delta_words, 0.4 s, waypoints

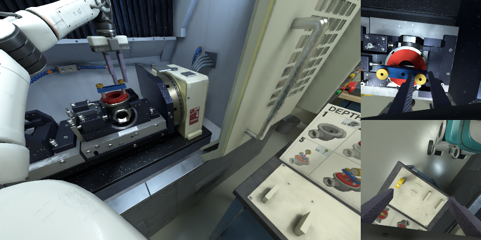R 368 120 -30, 0 100 0, -85 0 52, 128. L -271 182 545, 0 100 0, 69 0 73, 33. Base. Camera 1386, 0 60 80, 100 0 0

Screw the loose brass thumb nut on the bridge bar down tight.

R right 0 L up 1 ccw 55 close 1 B500500500
